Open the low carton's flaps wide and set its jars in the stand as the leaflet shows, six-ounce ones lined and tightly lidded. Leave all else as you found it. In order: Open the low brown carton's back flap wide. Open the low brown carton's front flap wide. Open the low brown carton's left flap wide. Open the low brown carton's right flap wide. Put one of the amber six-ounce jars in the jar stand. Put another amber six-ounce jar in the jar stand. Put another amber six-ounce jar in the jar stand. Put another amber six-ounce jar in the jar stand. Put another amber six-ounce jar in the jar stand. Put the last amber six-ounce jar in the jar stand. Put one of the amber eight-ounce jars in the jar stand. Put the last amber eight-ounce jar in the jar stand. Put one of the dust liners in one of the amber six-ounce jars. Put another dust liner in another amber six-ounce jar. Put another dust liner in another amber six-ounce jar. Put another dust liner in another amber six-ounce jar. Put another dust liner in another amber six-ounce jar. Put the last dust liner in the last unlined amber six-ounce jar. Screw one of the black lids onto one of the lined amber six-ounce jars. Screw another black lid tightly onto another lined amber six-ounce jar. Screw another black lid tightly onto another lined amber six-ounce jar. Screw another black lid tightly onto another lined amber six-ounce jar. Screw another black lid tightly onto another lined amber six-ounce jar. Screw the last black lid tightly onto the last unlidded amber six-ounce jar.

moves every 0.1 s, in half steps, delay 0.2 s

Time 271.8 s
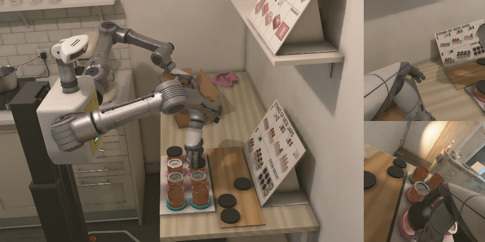C530 R503753601502600500465500406068t512509633i526594635m507593635r489547560e481654564 L493716690504594466401500488093t510503634i526394635m507394635r489456571e394648750

Rt500499500i500502500m500502500
Rt499495500i500506500m500507500r500499503
Rt498490500i500508500m500509500r500499505
Ri500508500m500509500r500499506
Rt499496500i500504500m500504500r500499506
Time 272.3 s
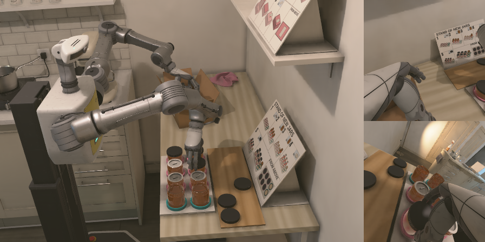C530 R503753601502600500465500406077t511505634i526599635m507598635r489546562e481654564 L493716690504594466401500488093t510503634i526394635m507394635r489456571e394648750

Rt500501500i500501500m500500501r500498505
R498496498i500498500m500498500r500498504
R498476498500498500500i500497500m500497500
R498456496500494500500
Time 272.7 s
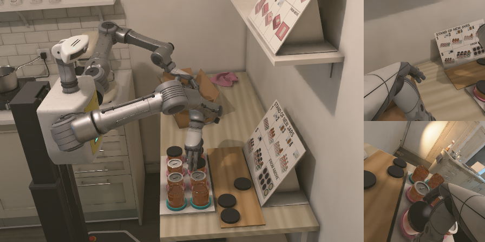C530 R503753601502600500465500406088t510500634i526604635m507604636r489544569e481654564 L493715690504594466401500488093t510503634i526394635m507394635r489456571e394648750

R505448484500486500500m500499500
R515456467500476500500
R530474443500462502500
R543492422500448502500
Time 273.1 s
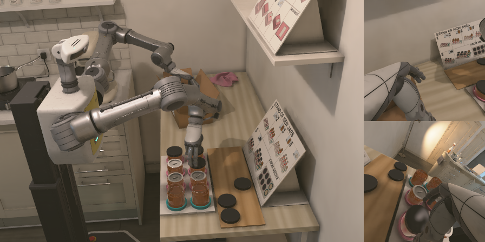C530 R504745599502600500472501404085t510500634i526602635m507602635r489543571e480647560 L493716690504594466401500488093t510503634i526394635m507394635r489456571e394648750

R554500402500436502500e498468436
R562500388498428500500
R564500382498424500500
R564506382500422500500 L496498498
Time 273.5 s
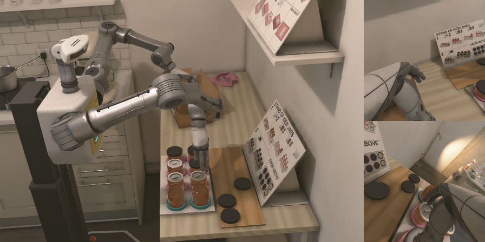C530 R514744583500600501511501401085t510500634i526602635m507602635r489543571e479639546 L493715690504594466401500488093t510503634i526394635m507394635r489456571e394648750

R558528392500426500500
R551556408498434498500
R535562433498450498500e503544430
R522550455500464498500e504544446
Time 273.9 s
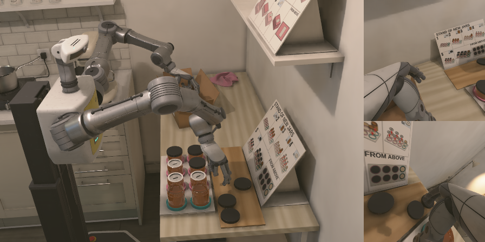C530 R525746563499600501556501417085t510500634i526602635m507602635r489543571e478637530 L493715690504594466401500488093t510503634i526394635m507394635r489456571e394648750

R511528474500482498500
R502510490500494498500
R498500500
hold
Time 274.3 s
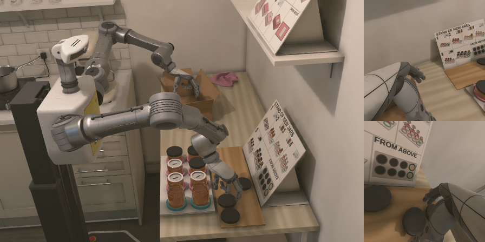C530 R532757552499600499577500436085t510500634i526602635m507602635r489543571e478644519 L493716690504594466401500488093t510503634i526394635m507394635r489456571e394648750

hold
hold
hold
R500500498
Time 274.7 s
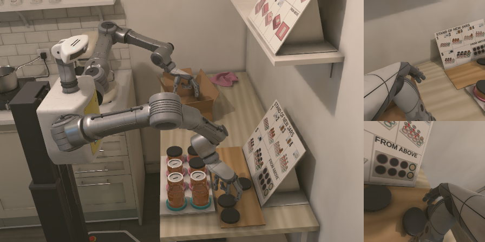C530 R531757552499600499577500436085t510500634i526602635m507602635r489543571e478644519 L493716690504594466401500488093t510503634i526394635m507394635r489456571e394648750

hold
hold
hold
R496512498
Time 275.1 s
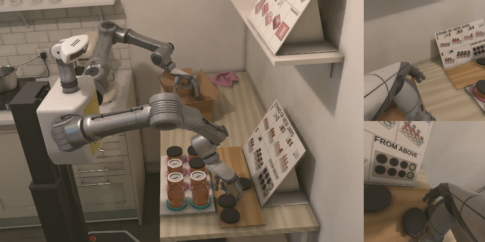C530 R532757552499600499576500436085t510500634i526602635m507602635r489543571e478644519 L493716690504594466401500488093t510503634i526394635m507394635r489456571e394648750

R496524500
R496530500
R498530500
R498528498
R496524498
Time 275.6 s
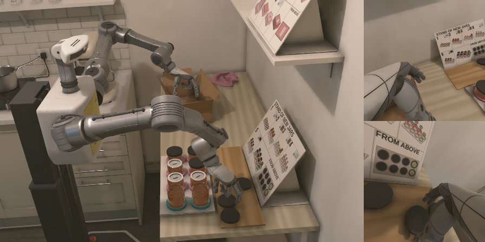C530 R531762553499600499576500436085t510500634i526602635m507602635r489543571e480648520 L493716690504594466401500488093t510503634i526394635m507394635r489456571e394648750

R496514498
hold
hold
hold
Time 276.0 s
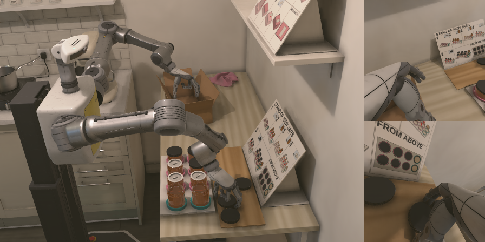C530 R531766553499600499576500436085t510500634i526602635m507601635r489543571e481651521 L493716690504594466401500488093t510503634i526394635m507394635r489456571e394648750

hold
Rt501504500i500496500m500496500
Rt501506500i500495500m500495500
Rt501506500i500495500m500495500
Rt501506500i500495500m500495500
Rt501506500i500495500m500495500
Rt501505500i500495500m500495500
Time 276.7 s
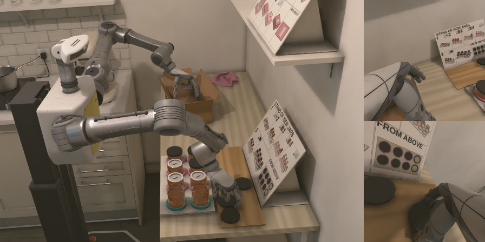C530 R531766553499600499576500436074t511506634i526596635m507596635r489543571e481651521 L493716690504594466401500488093t510503634i526394635m507394635r489456571e394648750

Rt500502500i500499500m500499500
Rt501516500i499493500m500493499r500500499
Rt502530497i499486500m500487498r500500497
Rt503540492i498480498m500482496
Rt503538492m500481496r500500497
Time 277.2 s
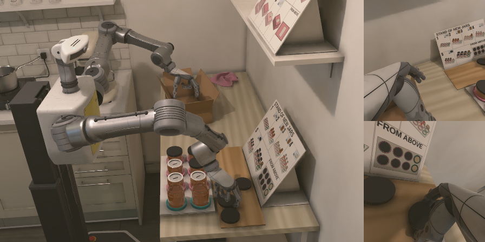C530 R531766553499600499576500436067t512510634i526593635m507594635r489543570e481651521 L493716690504594466401500488093t510503634i526394635m507394635r489456571e394648750

Rt503538492i498479498m500480496r500500497
Rt503538492r500500497
Rt503538492r500500497
Rt503538492r500501497
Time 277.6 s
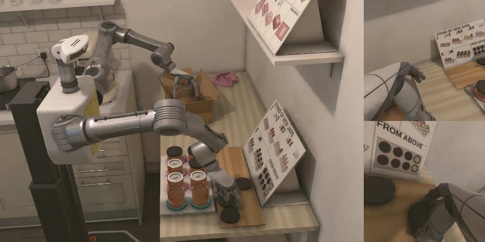C530 R531766553499600500576500436065t512511634i527593635m507593635r489544566e481651521 L493716690504594466401500488093t510503634i526394635m507394635r489456571e394648750

R498486498t503538492r500501497
R498462498t503538492
R498426498502500498500t503538492r500501498
R498394498504500498500t503538492
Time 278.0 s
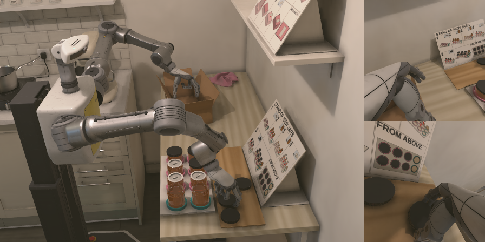C530 R531763553500600500576500436065t512511634i527593635m507593635r489544562e480648520 L493716690504594466401500488093t510503634i526394635m507394635r489456571e394648750

R478390513506500496500t503538492r500501499
R445416540508500494500t503538492r500501499e472434503
R416450567508500494500t503538492
R401480582510500494500t503538492
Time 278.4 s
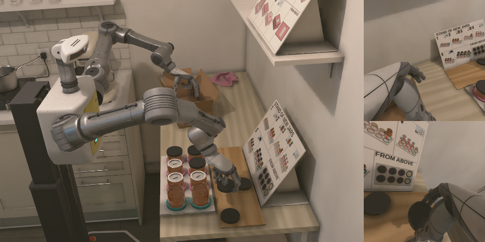C530 R527743556503600504576500436065t512511634i527593635m507593635r489546560e473634516 L493715690504594466401500488093t510503634i526394635m507394635r489456571e394648750

R393496586510500492500t503538492
R389502586510500492500t503538492
R389500586510500494500t503538492e511494582
R387500588512500494500t503538492e510500596
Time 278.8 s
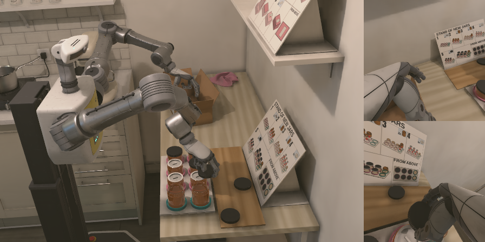C530 R506741574510599510577499436065t512511634i527593635m507593635r489546560e473629527 L493716690504594466401500488093t510503634i526394635m507394635r489456571e394648750

R389502588512500494500t503538492
R391502586510500494500t503538492
R411508571508500494500t503538492
R440520546506500496500t503538492i497479498
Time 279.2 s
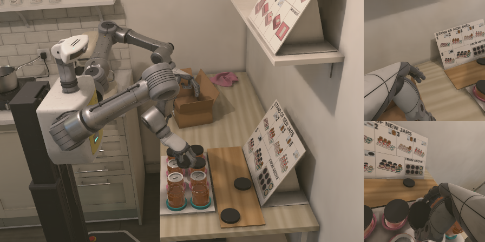C530 R487741590514597517576500435065t512511634i527593635m507593635r489546560e475628542 L493716690504594466401500488093t510503634i526394635m507394635r489456571e394648750

R467522521t503538492
R486512505t503538492
R496502498t503538492
Rt503538492
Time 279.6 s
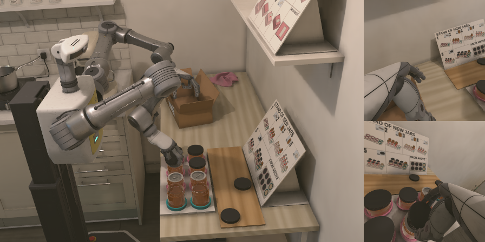C530 R476744599517596520576500435065t512511634i526593635m507592635r489546560e476634558 L493716690504594466401500488093t510503634i526394635m507394635r489456571e394648750

Rt503538492m500481497
Rt503538492
Rt503538492
R498498498t503538492
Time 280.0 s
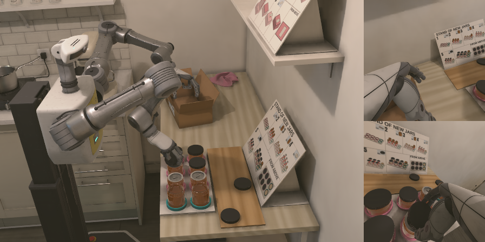C530 R476744599517596520576500435065t512511634i526593635m507592635r489546560e476634558 L493716690504594466401500488093t510503634i526394635m507394635r489456571e394648750

Rt503538491
R498498500t503538491
Rt503538491
Rt502538492
R498502498t502538492
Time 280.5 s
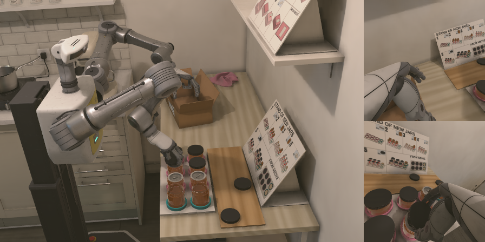C530 R476744599517596520576500435065t512511634i526593635m507592635r489546560e476634558 L493716690504594466401500488093t510503634i526394635m507394635r489456571e394648750

R500512496t502538492
R502522496t502538492
R502522496t502538492
R500516498t502538492
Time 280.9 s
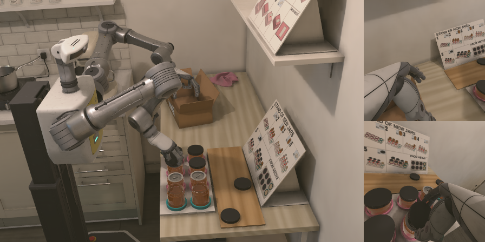C530 R476747599517596520576500435065t512511634i526593635m507592635r489546560e476636559 L493715690504594466401500488093t510503634i526394635m507394635r489456571e394648750

R502506504t502538492
R506502510498500500500t502538492
R508502512488500508500t502538492
R508506510479500519500t502538492
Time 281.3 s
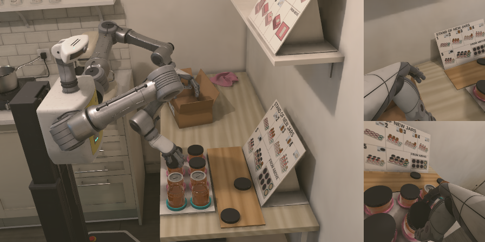C530 R477749600517597520576500435065t512511634i526593635m507592635r489546560e477638560 L493715690504594466401500488093t510503634i526394635m507394635r489456571e394648750

R506510508473500525500t502538492
R504512504473498525500t502538492e501512516
R500510500483498517500t502538492
R496506496t502539492
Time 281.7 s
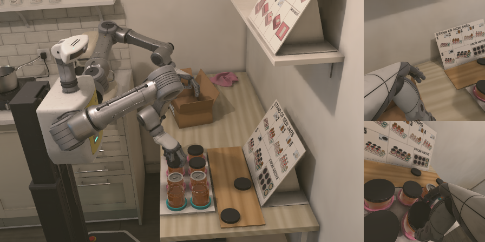C530 R478751601504600504576500435065t512511634i526593635m507592635r489546560e477639561 L493716690504594466401500488093t510503634i526394635m507394635r489456571e394648750

Rt502538492
Rt502538492
Rt502538492
Rt502538492
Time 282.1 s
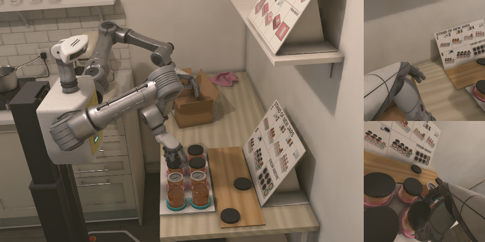C530 R478752601499600499577500436065t512511634i526593635m507592635r489546560e477640563 L493716690504594466401500488093t510503634i526394635m507394635r489456571e394648750

Rt502538492
R496506498t502538492
R496510498500504498500t502538492
R498510498500524498500t502538492
R498510500502550500500t502538492
R498510500502576500500t502538492
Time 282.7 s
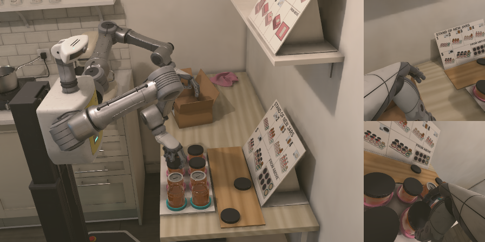C530 R478752601499600499572500431065t512511634i526593635m507592635r489546560e477641563 L493715690504594466401500488093t510503634i526394635m507394635r489456571e394648750

R498510500500594500500t502538492
R500510500500602500500t502538492
R500510498500604500500t502538492e517552485
R500510498500602500500t503539492i498480498m499481496e517548475
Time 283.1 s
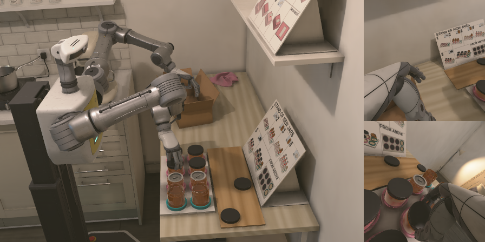C530 R478752601499600500528500404065t512511634i526593635m507592635r489546560e479646563 L493716690504594466401500488093t510503634i526394635m507394635r489456571e394648750

R500510498500604500500t503539492e517546467
R500510498500604500500t503539492
R500510496500604500500t503539492
R500510496500604500500t503539492
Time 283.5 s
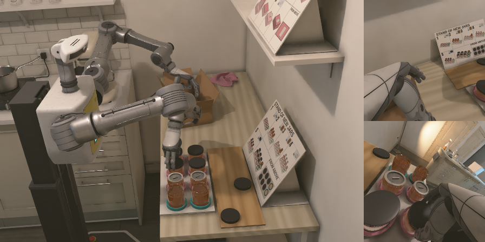C530 R478752601499600500449500414065t512511634i527593635m506592635r489546560e483656556 L493715690504594466401500488093t510503634i526394635m507394635r489456571e394648750

R500510496500604500500t503539492
R500510494500604500500t503539492e505526422
R500510494500604500500t503539492e499516412
R498510494500604500500t503539491e495512408
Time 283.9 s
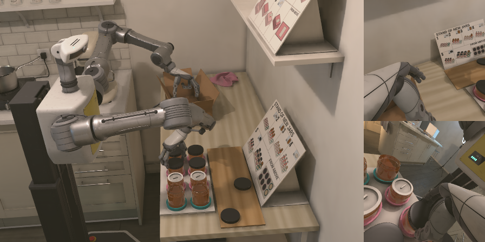C530 R479752601500600500405500470065t512511634i527593635m506592635r489546560e485661541 L493716690504594466401500488093t510503634i526394635m507394635r489456571e394648750

R498510494502602500500t503539491
R498510494502584502500t503539491
R498508494502562502500t503539492
R498508496500534500500t503539492
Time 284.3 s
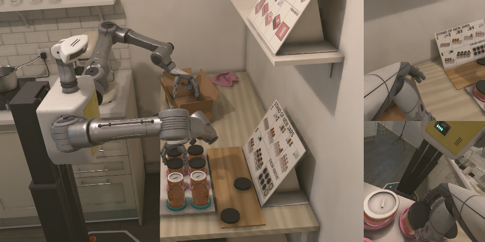C530 R479752601501600500407500537065t512511634i527592635m506592635r489546560e484661523 L493715690504594466401500488093t510503634i526394635m507394635r489456571e394648750

R498508496500514500500t503539492
Rt503539492
Rt503539492
R498506496t503539492
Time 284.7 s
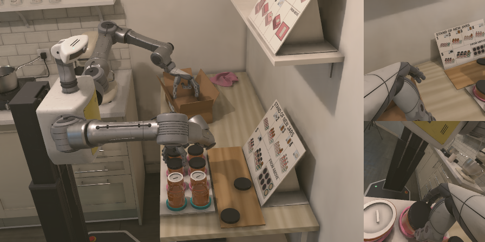C530 R479752601501600500414500550065t512511634i527593635m506592635r489546560e483661520 L493715690504594466401500488093t510503634i526394635m507394635r489456571e394648750

R496490496500496500500t503539492
R496472496500490500500t503539492
R496458498500472500500t503539491m501482496
R496456498500452500500t503539491i497480498
R496458498500430500500t503539492
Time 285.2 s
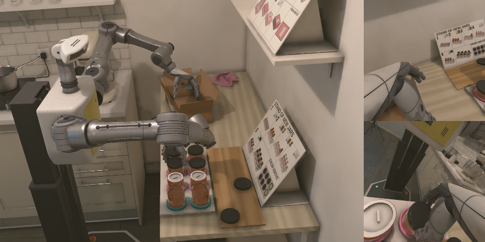C530 R479750601500600501412500548065t512511634i527592635m506592635r489546560e482660519 L493716690504594466401500488093t510503634i526394635m507394635r489456571e394648750

R498458500500420500500t503539492
R498464498498424500500t503539492
R498468498498436500500t503539491e502478562
R496476496498448500500t503539491
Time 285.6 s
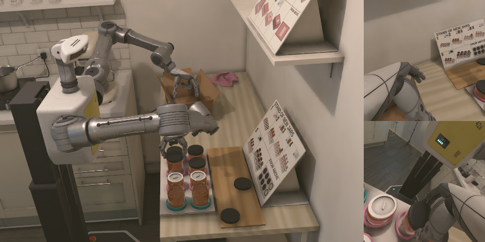C530 R479741601500600502400500499065t512511634i526592635m507592635r489546560e484655531 L493715690504594466401500488093t510503634i526394635m507394635r489456571e394648750

R498478494500452498500t503539492 L496498492
R500480488504442496500t503539492 L495496472498500500500
R501478480508428494500t503539492 L492494446494500498500
R503482466514418493500t503539491 L489492412490500498500
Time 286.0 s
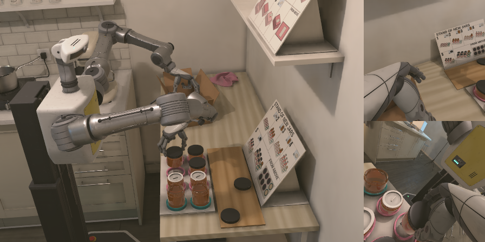C530 R479736600500600502406500465065t512511634i526592635m507592635r489546560e483652537 L493716690504594466401500488093t510503634i526394635m507394635r489456571e394648750

R506488456520412493500t503539491e489468474 L484492385486500499500
R510490452524408491500t503539492 L481490365484500499500
R510490450524408489500t503539492 L481490361484500499500e595480476
R508490452525410483500t503539492 L481490361482500497500e607478464
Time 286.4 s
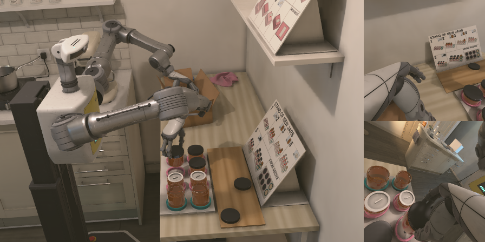C530 R481733594499599515446512417065t512511634i526592635m507592635r489546560e481644533 L491714670505591458401500487093t510503634i526394635m507394635r489456571e406646748

R508492452529414475500t503539492 L479490361482500497500e616480454
R508492452531416471500t503539492 L479490363482500499500e626488441
R508490452531416469500t503539492 L481492363482500499500e633494429
R508490452531418467500t503539492 L483496361484500499500e641504413
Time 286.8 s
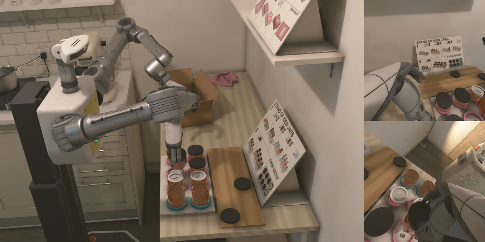C530 R483731585498594534508534406065t512511634i526592635m507592635r489546560e475639514 L488712642507585447401500488093t510503634i526394635m507394635r489456571e429642739

R508492452533420463500t503539492 L485502360486500499500e642514395
R508494450534424457500t503539492 L491518364488500498500e638528379
R508492452534428451500t503539492 L495534366490500498500e629542367
R506492456532436453500t503539492 L499550372
